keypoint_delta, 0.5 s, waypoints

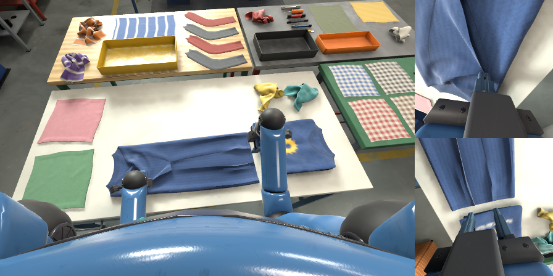R 196 709 347, -1 99 10, -10 -10 99, 44. L -284 835 213, -19 96 20, 8 22 -97, 2. Base. Head 0 62. Camera 1666, 0 88 47, 100 0 0

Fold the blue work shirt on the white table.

L501499498501506471496493528 B500500500
